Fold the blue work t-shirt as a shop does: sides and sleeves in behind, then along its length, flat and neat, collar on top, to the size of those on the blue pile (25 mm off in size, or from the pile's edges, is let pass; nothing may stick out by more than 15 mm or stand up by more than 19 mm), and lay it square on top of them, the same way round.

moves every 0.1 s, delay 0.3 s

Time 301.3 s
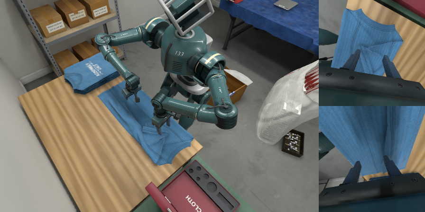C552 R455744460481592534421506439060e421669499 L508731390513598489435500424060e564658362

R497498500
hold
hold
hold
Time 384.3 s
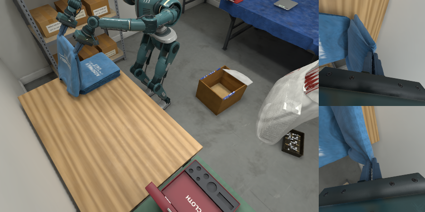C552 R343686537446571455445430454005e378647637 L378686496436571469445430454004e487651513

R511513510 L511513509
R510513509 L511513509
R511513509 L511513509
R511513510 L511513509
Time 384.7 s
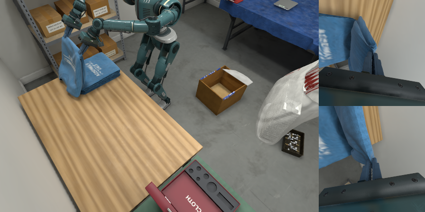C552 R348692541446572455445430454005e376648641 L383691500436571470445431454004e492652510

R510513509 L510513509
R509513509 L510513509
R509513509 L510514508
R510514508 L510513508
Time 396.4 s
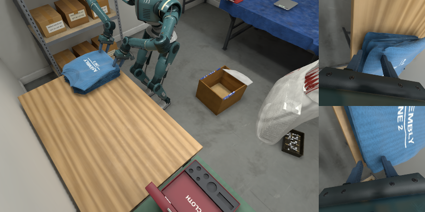C552 R391749576461587468434450444049e370672649 L424749536451585482434450444050e506676503

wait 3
R500501500 L500501500
R500502500 L500502500
R500503500
R500503500 L500502500
R500502500 L500502500
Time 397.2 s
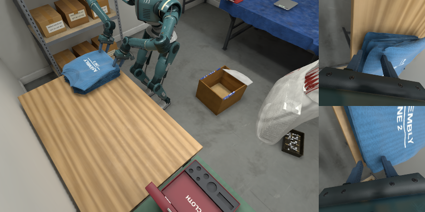C552 R391748576461587468434450444049e370672649 L424749536451585482434450444050e506676503

R500502500
L500502500
R500502500
R500502500
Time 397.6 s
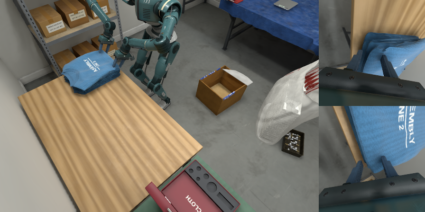C552 R391749576461587468434450444049e370672649 L424749536451585482434450444050e506677503

R500503500 L500501500
L500502500
R500502500
hold
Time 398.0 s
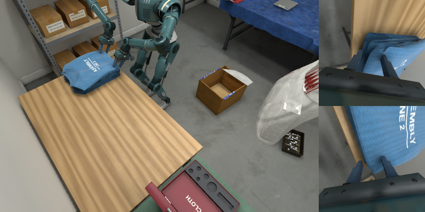C552 R391750576461586468434450444050e371673649 L424750536451585482434450444050e506677503

hold
R500501500
hold
hold
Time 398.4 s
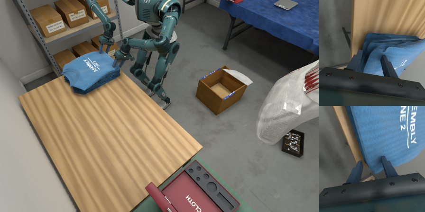C552 R391751576461586468434450444050e371673649 L424750536451585482434450444050e506677503

hold
R500501499 L501502500
R500502499
L500502500
L500502500
R500501500
R500502500500500500497 L500502500500500499497
hold
R500501500 L501502500501500500494
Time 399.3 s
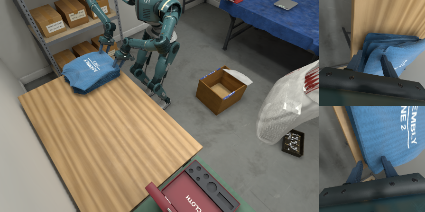C552 R391751576461586468434450444050e371674649 L424750536451585481434450444050e506677503

R501501501500500499497 L502501501
R501501501500500499494 L502502501501500499497
L501502501
R501502501501500499496 L501502501500500499496
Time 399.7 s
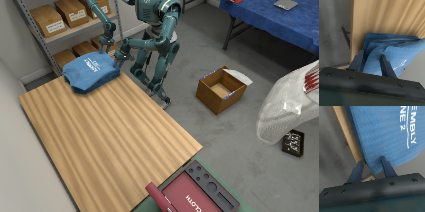C552 R391751576461586467434449444044e371674649 L424750536450585482434449444044e506677503

R502501501
R501501501501500500497 L501501501501500499496
R501502501
R501502501501500499497 L501502500500500499496
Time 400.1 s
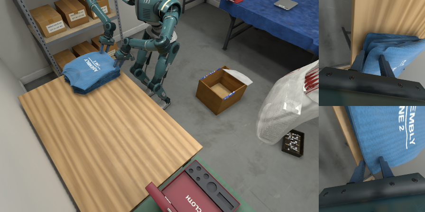C552 R391751576461586467434449445038e371674649 L424750537450585481434449444038e506677503

R501501501 L501502500
R501501500500500499497
L500502500
R501503500500499499497 L500502500501500500496
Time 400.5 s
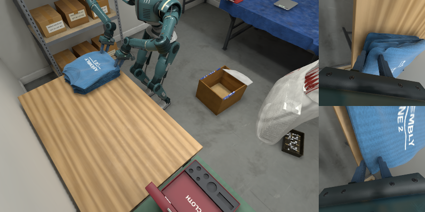C552 R391750576461586468434449445033e371673649 L424750537451585481434450444033e506677503

R502502500
R501502500501500499497 L500502499500500499497
R500501500
R500502500501500500497 L499501499500500500496
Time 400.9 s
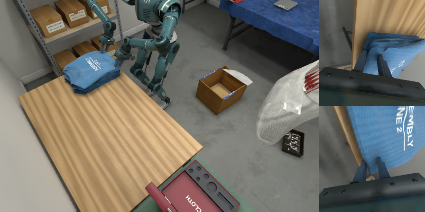C552 R391750576461586467434449445027e370673650 L425749537451585482434450444029e506677503

R500502500
R501502500500500499497 L500503500500500499496
R501502500 L500502500
R501502501501499499496 L501502501501500499497
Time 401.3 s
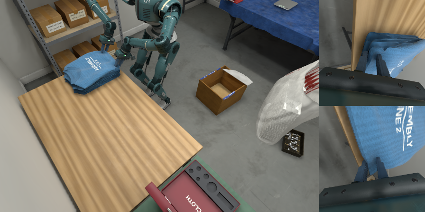C552 R392750576460586468434449445023e371673649 L425749537451585481434449444024e506677503

R501501501
R501502501500500499495 L501502501501500499496
hold
R500502501501500499492 L502502501500501499493
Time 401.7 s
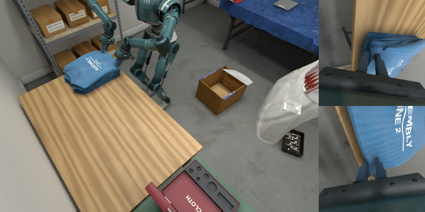C552 R392749576461586468434449444018e370673649 L425749537451585481434449444018e506677503

R501501501501500500492 L502501501500501499493
R502503503501500499495 L502502502501500499495
R501503502501500499495 L502503502501500499495
hold
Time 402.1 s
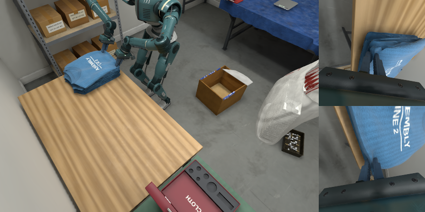C552 R392748576461586467434449445009e370673650 L425748537450585481434449445009e506677503

L502504502
R501503502 L502503502
hold
R501503502
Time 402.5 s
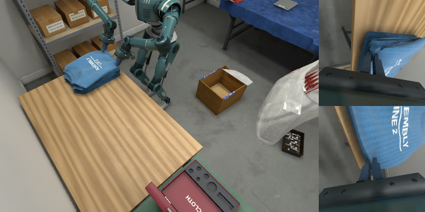C552 R392748576460586467435448445007e370673650 L425748537450584481434449445007e507677503

R501502502 L502503501
hold
hold
R499494501502500498500 L501495501501500498500
R498485500 L500486500
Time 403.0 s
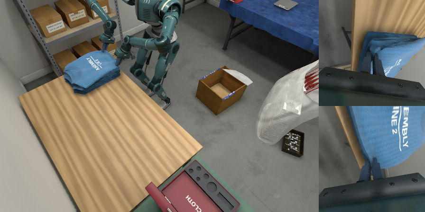C552 R392748576461586467435449445007e370672650 L425747537450585481434449445007e507676503

R497480499 L498481498501500498500
R497478498501500499500 L497479497
R496474497 L496474497
R495470496e501480503 L496470496e502480500
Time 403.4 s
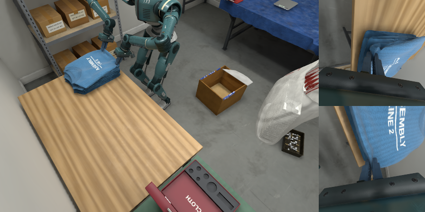C552 R392744577462587468434451444006e370670651 L425744537452586482433450444006e507675503

R495468496 L495467496
R495468495 L495467496
R495469496 L495468496
R495468496 L495468495
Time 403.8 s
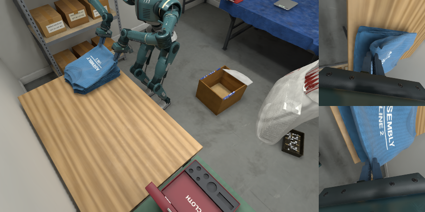C552 R390732575463587469433452444006e370664653 L423732536452586482433451444006e508668503

R495468496 L495468495
R495468495 L495468495
R495468495 L495467496e501482503
R495468496 L495467496e500481504
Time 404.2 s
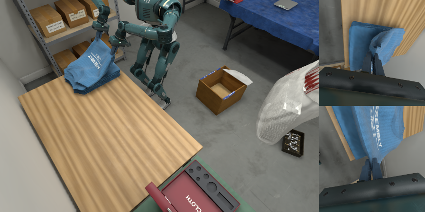C552 R387718573463588469433452444006e371657655 L421718534452586482433451444006e509661503

R497468498500500501500 L497468498
R499468500 L499469499
R501469500e505483503 L500468500
R500469500 L500468500
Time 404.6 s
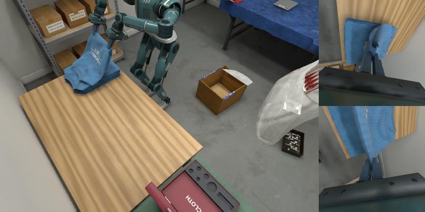C552 R385704571463588469433452444006e372650656 L418704532452586482433451444006e509653504

R500469500 L501469501
R500468500 L500469500
R500469500 L500468500
R501469500 L501469500
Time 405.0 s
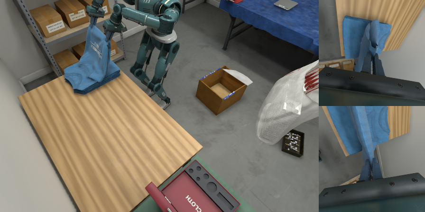C552 R385690571462587469433451444006e374644657 L418690532452586482433451444006e510648506

R502474501 L502474501
R502479502 L502479502
R502481503 L502481503
R502481503 L502481503e502489504
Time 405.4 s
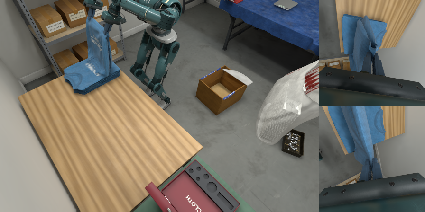C552 R385677571463587469433451444006e376639657 L419677532452586482433451444006e510643508

R503482502 L503481502
R503481502 L503482502
R503481502 L503482502
R503482503 L503481502
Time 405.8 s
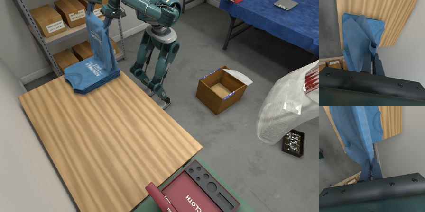C552 R386668572463587469433451444006e378635658 L420668533452586482433451444006e510639509

R503481502 L503480503
R502482502e506490502 L503482503
R501489501 L501489501
hold
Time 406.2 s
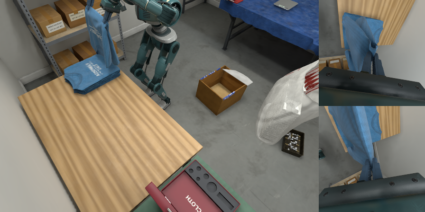C552 R388660573463587469433451444006e380632658 L421660534452586482433451444006e510635511

R500500500
hold
hold
hold
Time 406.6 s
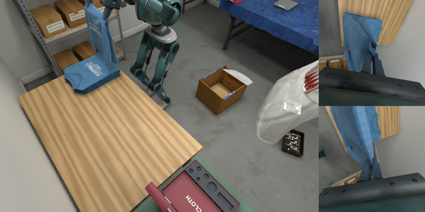C552 R388656573463587469433451444006e381629658 L421656534452586482433451444006e510633512

hold
hold
hold
hold
hold
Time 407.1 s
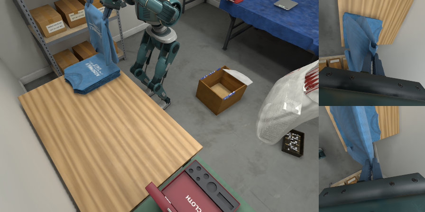C552 R388656574463587469433451444006e381629658 L421656534452586482433451444006e510633512

hold
B500502500
B500505500
B500507500
B500509500
B501511499
B501513499
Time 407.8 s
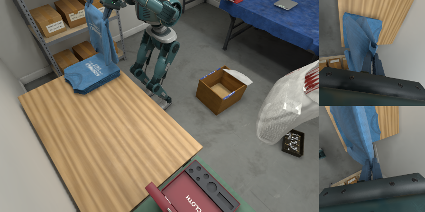C552 R389656573463587469433451444006e382629657 L422656534452586482433451444006e511633511

B500515499
B500518500
B500520500
B500522499
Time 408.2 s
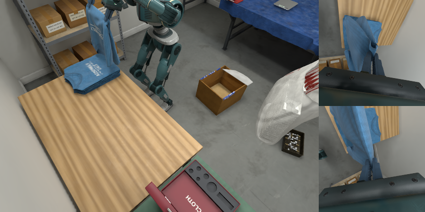C552 R391656570463587469433451444006e385629654 L424656530452586482433451444006e513633507

B500523499
B500525499
B501527499
B501528499
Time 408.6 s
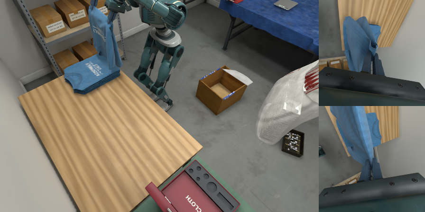C552 R397656563462587469433451444006e390629648 L430656524452586482433451444006e519633501

B500530499
B500531499
B500533499
B501534499
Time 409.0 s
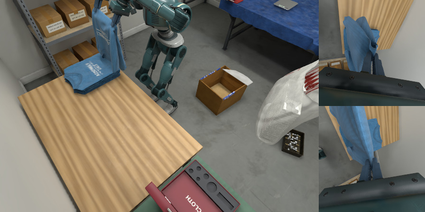C552 R404656555462587469433451444006e398629639 L437656515452586482433451444006e526633492

B501536498
B501537498
B500537499
B500538499
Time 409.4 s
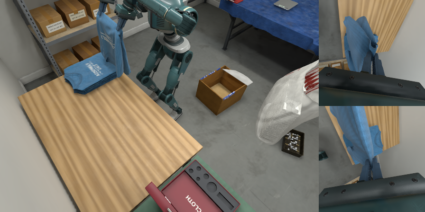C552 R413656544462587469432451445006e407629629 L446656505452586482433451445006e535633481

B500539499
B501539498
B501540498
B500540498
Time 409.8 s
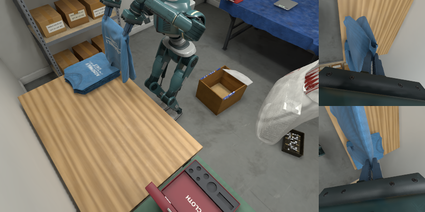C552 R423656532462587469432451445006e418629617 L456656493452586482432451445006e545633469

B500541499
B500541499
B501541499
L500500500 B501540498
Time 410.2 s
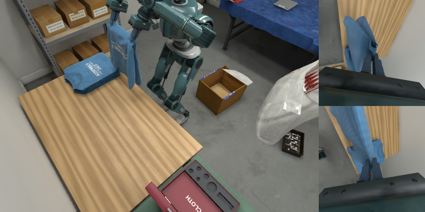C552 R434657520462587470432451445006e429629604 L466657480452586483432451445006e555633456

B501540498
B500540499
B500539499
B500539499
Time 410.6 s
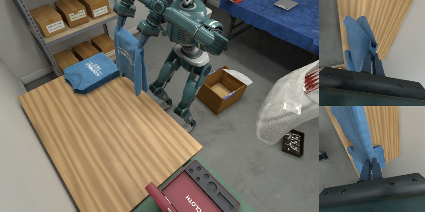C552 R445656506462587470432451446006e440629591 L477656466452586483432451446006e566633442

B501538498
B501537498
B501536499
B500535499
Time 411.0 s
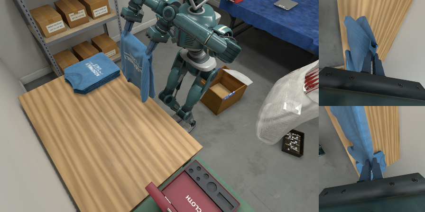C552 R456656494462587470432451446006e451629578 L488656454452586483432451446006e576633429

B500534499
B500532499
B501531499
B501530499
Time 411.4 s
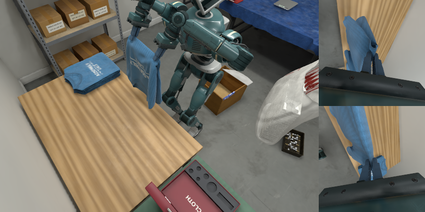C552 R466656482462587470431451446006e461629566 L497656441452586483431451446006e586633416

B500528499
B500526499
B500524499
B500523499
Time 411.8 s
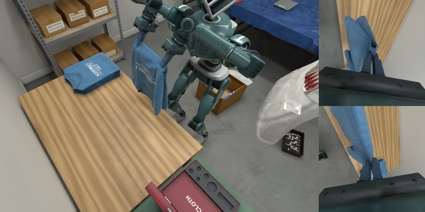C552 R474656471461587470431451446006e470629556 L506656431452586483431451446006e594633405

B500521499
B500519499
B501517499
B501515500
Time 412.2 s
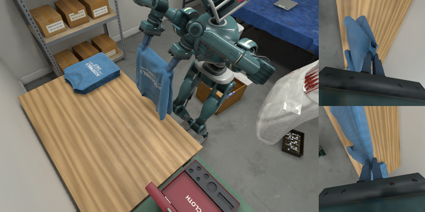C552 R481656463461587470431451447006e477629548 L512656423452586484431451447006e600633397

B500513500
B500510500
B500508499
B500506500
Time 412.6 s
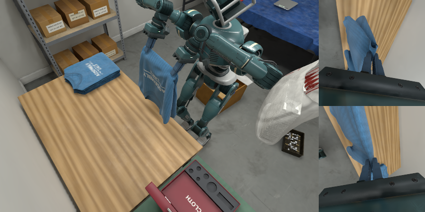C552 R485656458461587470431451447006e482629542 L517656417451586484431451447006e605633391

B500504500
hold
hold
hold
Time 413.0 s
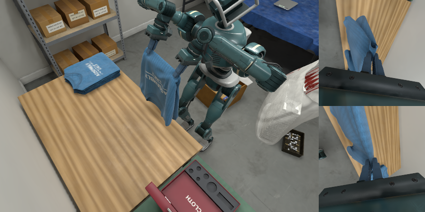C552 R487656455461587470431451447006e484629539 L519656414451586484431451447006e607633388

hold
hold
hold
hold
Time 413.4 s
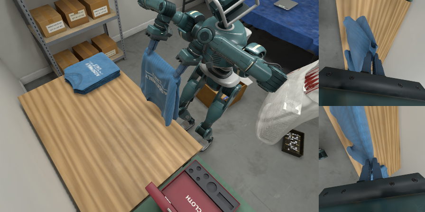C552 R488656455461587470431451447006e484629539 L519656414451586484431451447006e607633388

hold
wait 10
R508504506500499500500 L509504507500499500500
R516508513500498500500 L518508514501498500500
R519510516500498500500 L522509518501498500500
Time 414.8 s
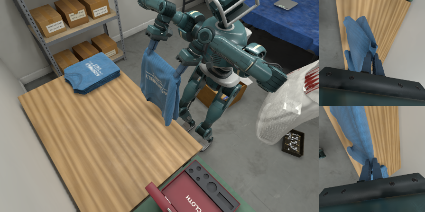C552 R488656454461587470431451447006e484629539 L519656414451586484431451447006e607633388

R519510516501498499500 L521509518501499499500
R518510515 L520510516501499499500
R518511514501499499500 L520511516501498499500
R517516514502499498500 L519515515502499498500
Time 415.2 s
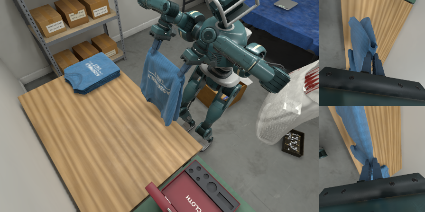C552 R493659459462587469432451445006e484630542 L525659419452586483432451445006e610634387

R515522513503499497500 L516521513502500497500
R513525512503500496500 L514525512503500496500e504504498
R513525512503500496500 L513526511503500496500
R508527508504500497500e496506500 L508527508503500496500
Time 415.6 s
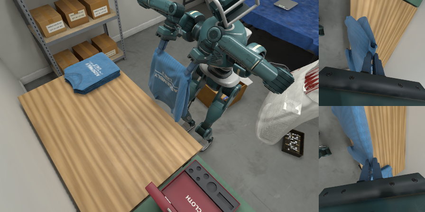C552 R501665465465589470432454443006e483631545 L534664426454587484432453443006e614634386

R503530503504500497500e495508498 L503530503503500496500
R500531500503500496500e494512497 L500532500504500496500
R500531500503500496500e493514497 L500532499504500497500
R500531500503500496500e494513496 L500531500503500497500
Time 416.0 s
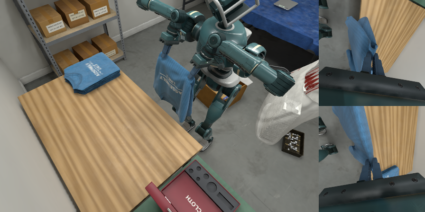C552 R506676470469592474430460441006e481634546 L539676430459590487430460441006e614637385

R501531500503500496500 L500531500502500497500
R500531500503500497500 L500531501503500496500
R500531500503500497500 L500531501503500496500
R500531500503500496500 L500531499503500497500
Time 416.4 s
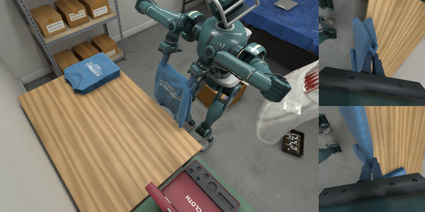C552 R507690469475594479428467439006e479639544 L539690430464593492428467439006e613643382

R499530499503500496500 L499531498503500497500
R498530498503500496500 L498531498503500497500
R498530498503500496500 L497531499503500497500e494513498
R498530498503500496500 L498531498503500496500e495512498
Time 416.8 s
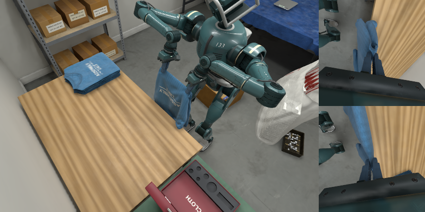C552 R507703470479596483426473438006e476646542 L539703430469595496426473438006e610649381

R499530498503500497500 L499531498503500496500e495514498
R499530499503500497500 L498530498503500497500e494515499
R498530498503500496500 L498530499503500497500
R498530498503500496500 L498531499503500497500
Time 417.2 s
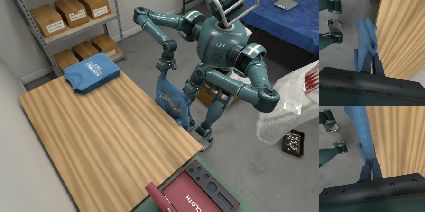C552 R506717469485598487425480437006e474653539 L539717430474597501425480437006e608656379

R498528498502500497500 L499529498503500497500
R499517499501499498500e500506497 L499517499502500498500
R500506500 L500505500
hold
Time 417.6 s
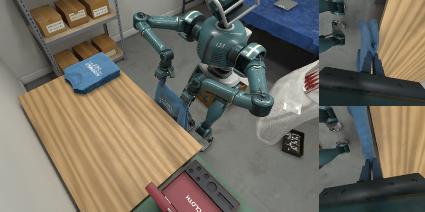C552 R505730468490599492424487436006e473661536 L538730429479598505424487436006e605663379

hold
L500500500
hold
hold
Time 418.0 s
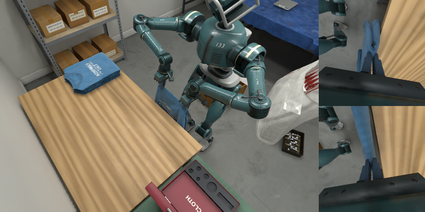C552 R505735468492599493424489436006e473662536 L538735429481598506424489436006e605665379

R500500500501500499500
B505500500
B517500500
B532500500
